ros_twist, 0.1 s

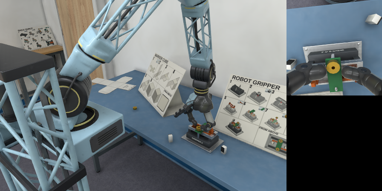R 541 -221 96, 1 2 -100, 28 96 2, 25, tips 0 -26 158, 30 125 157, 0 23 160, -30 123 159. Base. Camera -289 -628 717, 67 60 -44, 64 -77 -6

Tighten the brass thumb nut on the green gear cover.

twist: {linear: {x: -0.001, y: 0.001, z: -0.003}, angular: {x: 0.06, y: 0.00, z: 1.90}}
gripper: {position: 0.025}
thumb: {thumb_x: 0.000, thumb_y: 0.000, thumb_z: 0.000}
index: {index_x: 0.000, index_y: 0.000, index_z: 0.000}
middle: {middle_x: 0.000, middle_y: 0.000, middle_z: 0.000}
ring: {ring_x: 0.000, ring_y: 0.000, ring_z: 0.000}
cmd_vel: {linear: {x: 0.000, y: 0.000}, angular: {z: 0.00}}
